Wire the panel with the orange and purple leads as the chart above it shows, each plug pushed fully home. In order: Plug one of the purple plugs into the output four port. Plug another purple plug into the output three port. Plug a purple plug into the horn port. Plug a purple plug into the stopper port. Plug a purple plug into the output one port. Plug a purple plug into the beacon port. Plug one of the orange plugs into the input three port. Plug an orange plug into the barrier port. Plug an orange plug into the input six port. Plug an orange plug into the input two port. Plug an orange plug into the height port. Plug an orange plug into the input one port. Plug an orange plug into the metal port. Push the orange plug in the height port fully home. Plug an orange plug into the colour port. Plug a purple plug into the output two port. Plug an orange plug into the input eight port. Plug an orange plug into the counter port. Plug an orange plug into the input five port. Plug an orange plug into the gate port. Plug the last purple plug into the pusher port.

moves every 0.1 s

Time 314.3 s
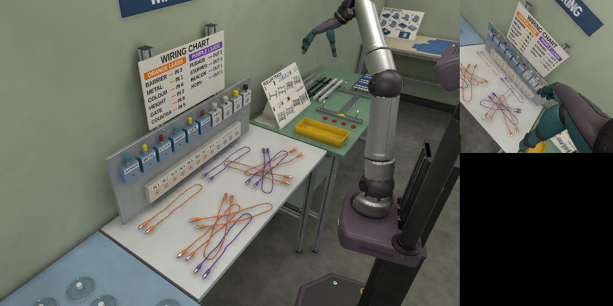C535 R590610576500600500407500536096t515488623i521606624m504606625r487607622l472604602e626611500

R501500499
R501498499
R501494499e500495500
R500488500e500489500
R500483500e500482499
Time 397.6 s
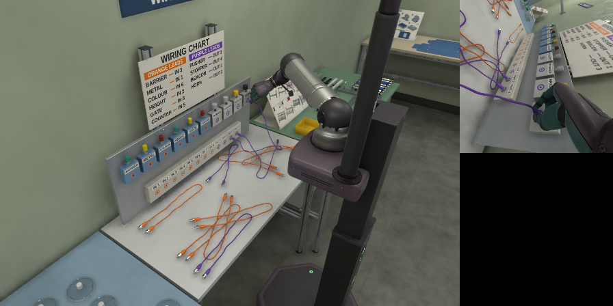C535 R534704659451580535427484433000t508542623i516560625m506546562r490543556l478542551e566626585

R493498504
R493499504t511529486
R492499503
R492497503
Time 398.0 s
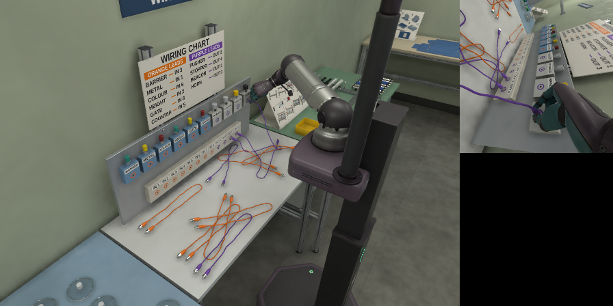C535 R533704660451580534427484433000t508541623i516560625m506546562r490543556l478542551e567628585

R492496505
R492496505
R492497505t509529486i505472486
R492498505
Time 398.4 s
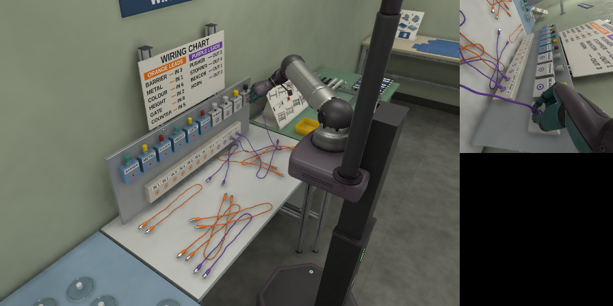C535 R533704660451580534427485433000t510541623i517560625m506546562r490543556l478542551e567628585

R492498504
R493499502
R495499499
R497499499
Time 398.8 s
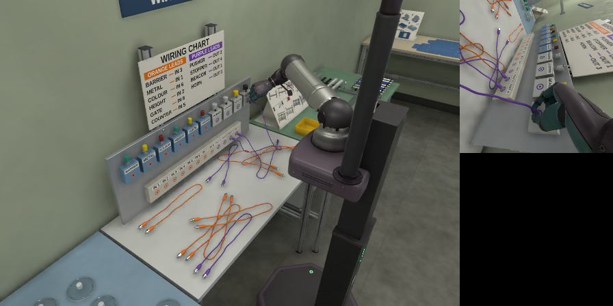C535 R533704660451580535427485433000t510540623i518561625m506546562r490543556l478542551e566628585

hold
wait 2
Rt505515494i501484494
Rt501500500i500499500
R495499500t500498500i500502500
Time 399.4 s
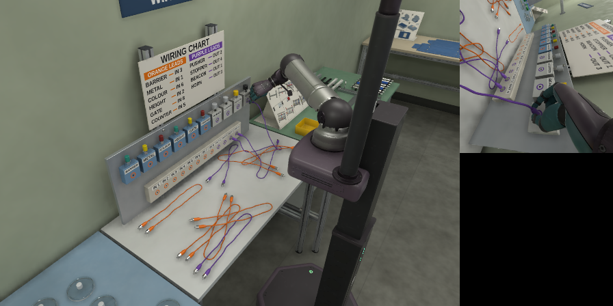C535 R532704660451580535427484433000t510539624i519562626m506546562r490543556l478542551e566627585

R496499500t500496500i500504500
Rt501492500i499505500m500499503r500499502l500499501
Rt503491500i498504500m500498507r500500504l501497503
Rt504493501i497499500m500498507r500499505l500499504
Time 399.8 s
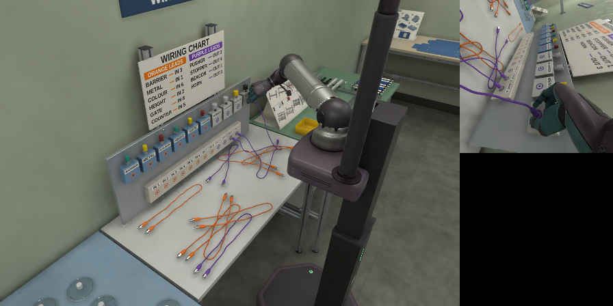C535 R531704660451580535427484433011t512530624i517567626m506544567r490543559l479540553e566627585

Rt503498501m500499507r500497505l500499503
Rm500500505r500497504l500501504
R501498498t501501500m500500502r500498503l501499504
R505495495m500500502r500500502l501499504
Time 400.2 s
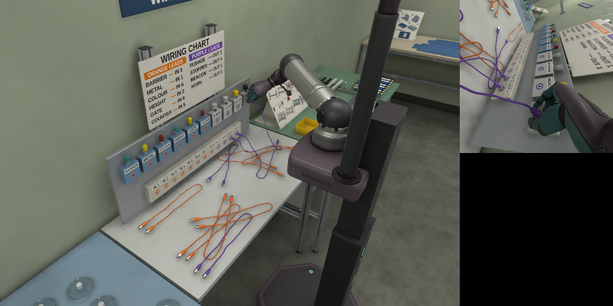C535 R532704660451580535427484433010t514529625i516565626m506543573r490539564l479540558e566627585

R511488490r500500502
R521482483
R532477475r500501501
R544479467
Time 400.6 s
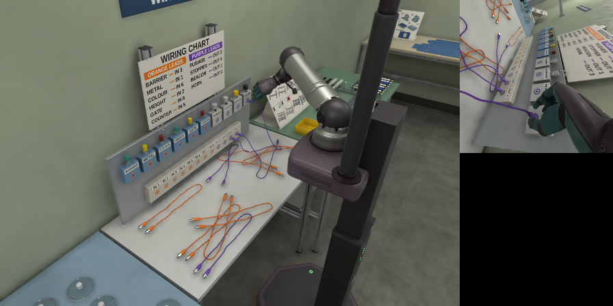C535 R539698655451580535427485433010t515529624i516565626m506543574r490540565l479539559e565619583

R554484461500501500500
R555500461500508500500
R548523466500520499500
R537545475500532497500
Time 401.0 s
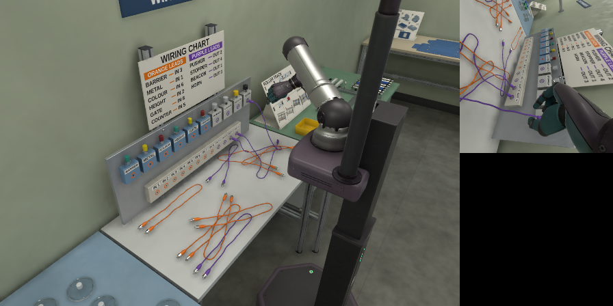C535 R557700643456579542419485444010t515529624i516565626m506543574r490540566l479539559e567608580

R527558484500539496500
R520562489500542496500
R516563492500542496500
R513560493499539496500
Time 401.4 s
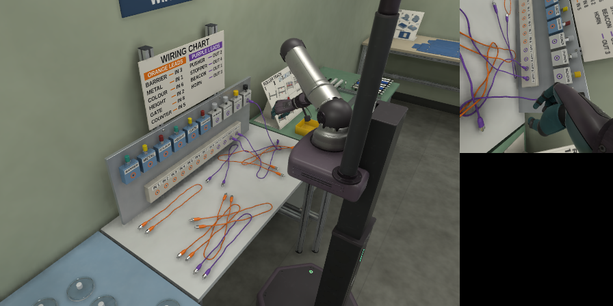C535 R565721641484581557401488488010t515529624i516565626m506543574r490540566l479539559e565610580

R510554495499532496500
R507547497499523497500
R505542499500516498500
R503537500500510499500
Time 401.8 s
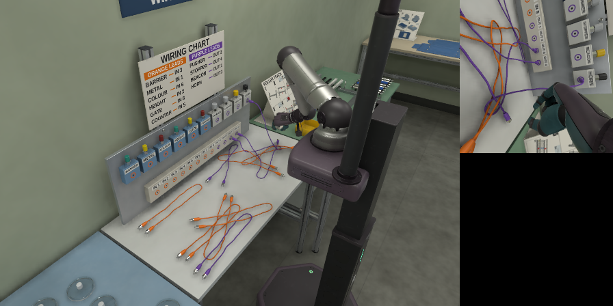C535 R568738640502582557402492516010t515529624i516565626m506543574r490540566l479539559e562618582

R501533500500507500500
R500524499
R500514498
hold
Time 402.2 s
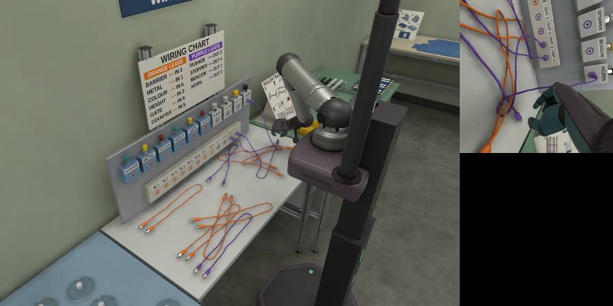C535 R568746640505582557402492520010t515529624i516565626m506543574r490540566l479539559e563626583

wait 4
R500499500
hold
R500499500
hold
hold
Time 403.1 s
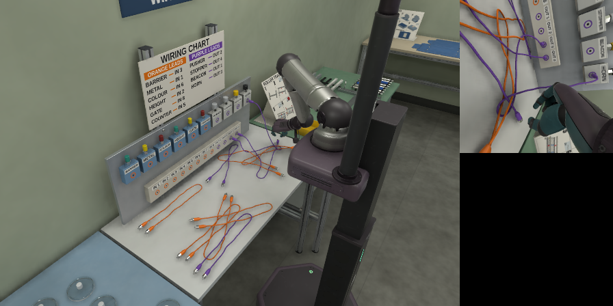C535 R568746640505582557402492520010t515529624i516565626m506543574r490540566l479539559e563626583

R502506503497500501500
R504514508494500501500
R506523512491500502500
R506528512491500502500
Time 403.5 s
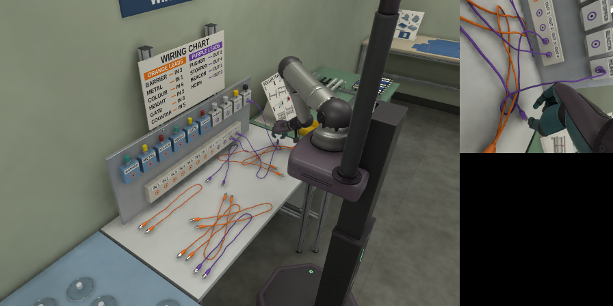C535 R569752643503586551402492520010t515529624i516565626m506543574r490540566l479539559e565630585

R505527509493500502500
R503523504496500501500
R502514501
R501507499
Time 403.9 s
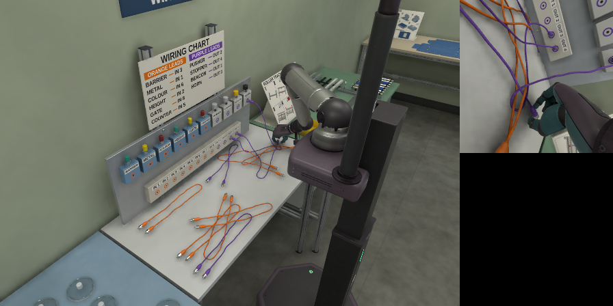C535 R570759645503588547403492521010t515529624i516565626m506543574r490540566l479539559e568638586

hold
hold
hold
Rt500505500i500494500
hold
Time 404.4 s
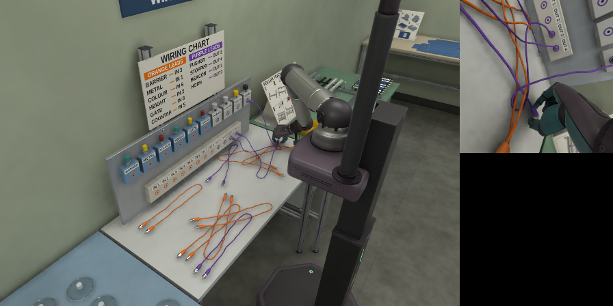C535 R570760645503588547403492521008t515530624i516564626m506543574r490540566l479539559e568638586

Rt500505500i500493500
Rt500505500i500495500
Rt501509497i502489496l500500499
Rt502518493i503481492m500500497r500500497l500500498
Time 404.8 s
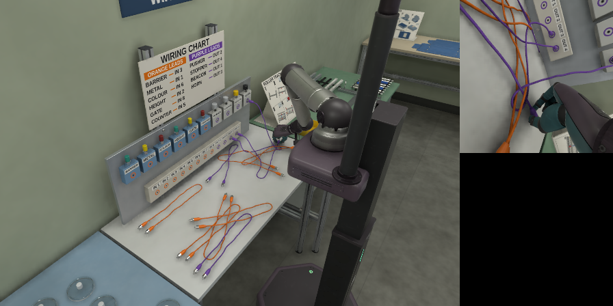C535 R570760645503588547403492521003t514534625i515559627m506543574r490540566l479539559e568638586

Rt503525489i505474487l501500497
Ri505476489m500500497r500500497
Rt504526490i505476489m500500497r500500497l501501497
Rm500500497
Rm500500497r500500497l500500498
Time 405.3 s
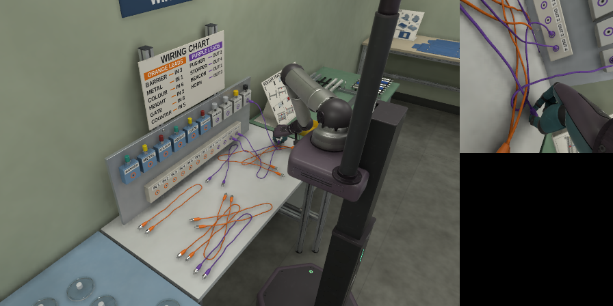C535 R570760645503588547403492521001t515534624i516557625m506543569r490540561l479540555e568638586

Rm500500497r500500497l500500498
hold
R501493498t504530487i506472486m500500497r500501497l500501498
R502483496500499500500t504530486m500500497
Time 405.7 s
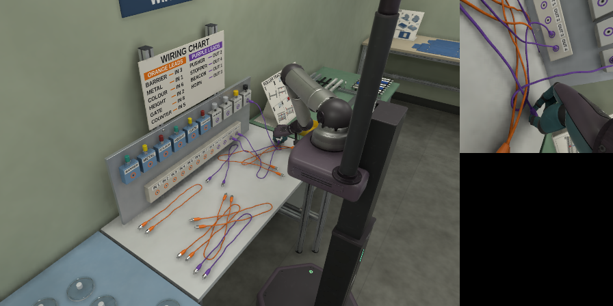C535 R570759645503588547403492521001t515534624i516557625m506544566r491541558l479540553e568638586

R505469495501498500500t504531486i506471485
R507457495501497501500m500501498r499501499l500501499
R507449493501495501500
R505446488501492502500
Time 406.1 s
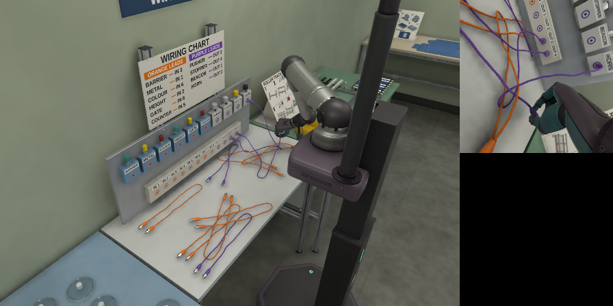C535 R572747644501588548402491518002t514535624i516557625m507545563r490542556l478541551e568627585

R499444480502487503500r500502499
R491444470503481504500
R483445462503476505500
R475447459503472506500
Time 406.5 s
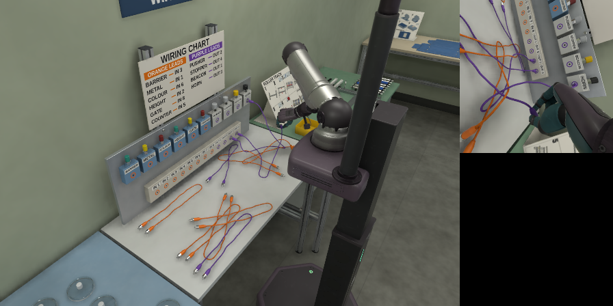C535 R570728635488586550401487498002t514535624i516557625m507545563r490543556l478541551e567612581

R469449458502470507500
R463451458502468507500
R458457459501466508500
R452464461501465509500
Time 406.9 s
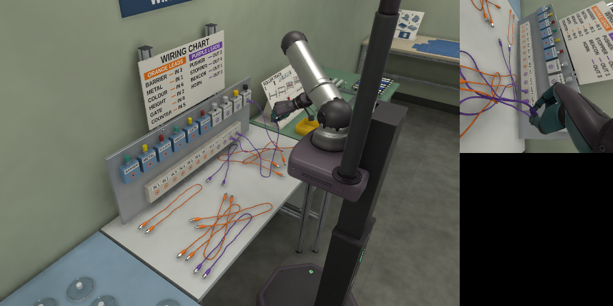C535 R557711621464583543409480463002t514535624i516557625m507545563r490543556l478541551e564601576

R448472465500465509500
R445477469499467509500
R447483477498472507500t506531486i506471486
R453489488498479505500
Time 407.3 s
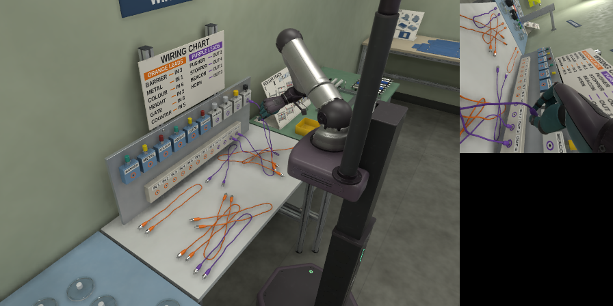C535 R538702610443578525432472432002t514535624i516557625m507545563r490543556l478541551e558599572

R460494499499486503500
R465497507499491502500
R469499514
R471502519500498501500
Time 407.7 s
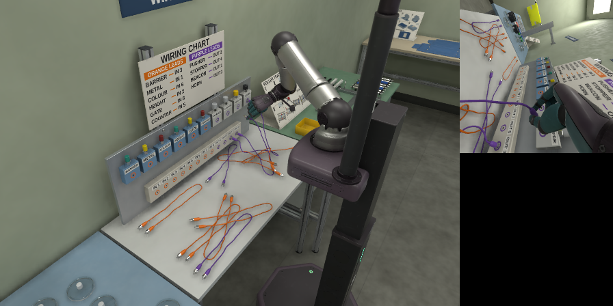C535 R525701610438577516443470424002t514535624i516557626m507545563r490543556l478541551e554602571

R471504521
R472504522
R475503520
R480502515
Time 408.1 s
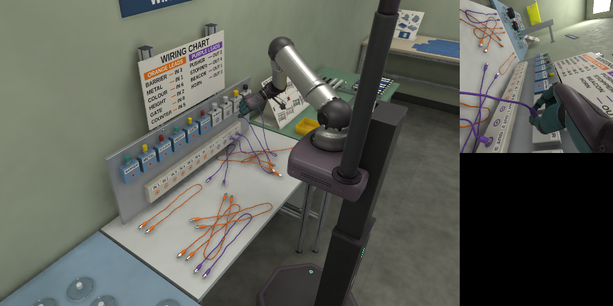C535 R515703618438577515444469423002t514535624i516557626m507545563r490543556l478541551e552607573

R486501510t507531486
R491501506
R494500504
R496499503
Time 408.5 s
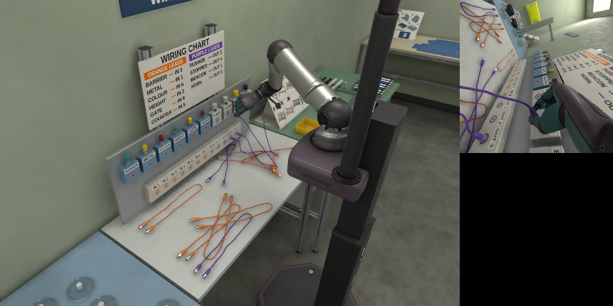C535 R511703621438577515443469423002t515535624i516557626m507545563r490543556l478541551e551610574

R498499501
hold
R500500499
hold
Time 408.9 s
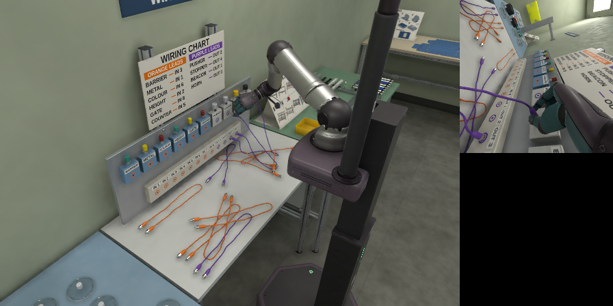C535 R510703622438577516443469423002t515535624i516557626m507545563r490543556l478541551e551610574

hold
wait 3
R497499500499497498500
R493500501497495497500
R491500502498495497500
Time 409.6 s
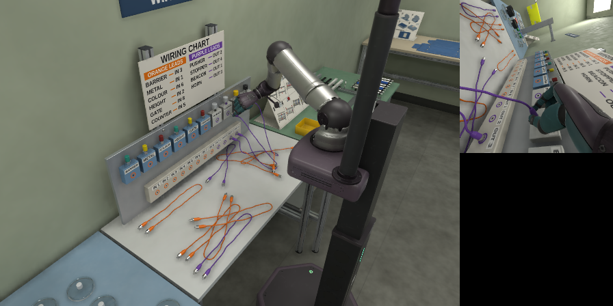C535 R509703622438578513445470422002t515535624i516557626m507545563r490543556l478541551e551611574

R492501503
R494499504
R495499504
R496498504
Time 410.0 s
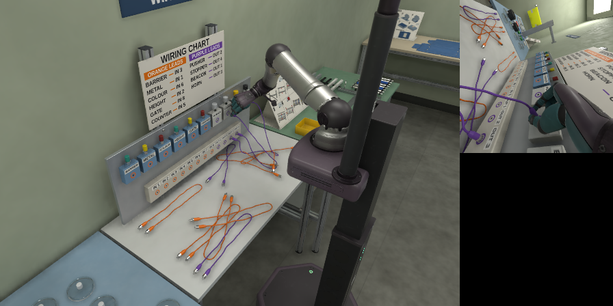C535 R507704623439579511446470421002t516535624i516557626m507545563r490543556l478541551e550614575

R495498504
R495499505t504531486
R494500506
R494500505
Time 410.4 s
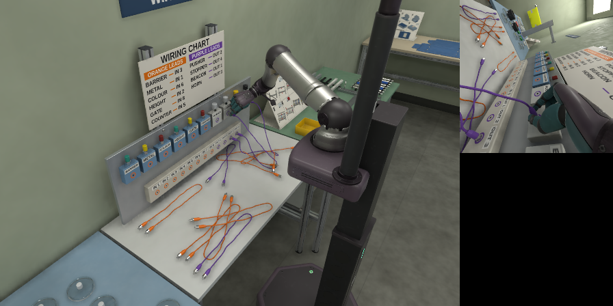C535 R506704624440579510446469421001t517535624i516558626m507545563r490543556l478541551e550615575

R493499504
R493498504
R495497505t502530486i506471485
R496498505
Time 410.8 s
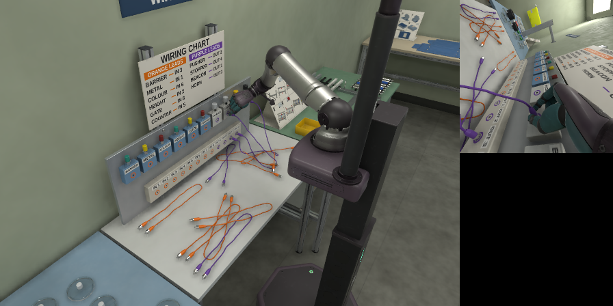C535 R505704625440579510446469421001t517535624i516558626m507545563r490543556l478541551e550615575

R496500504
hold
R496500503
R498500501
R500500500
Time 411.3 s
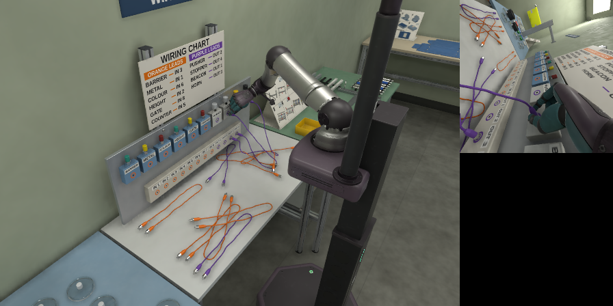C535 R505704625440579510446469421001t517535624i516558626m507545563r490543556l478541551e550616575

R500500499
hold
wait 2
Rt501516495i503484494
Rt501500500i500499500
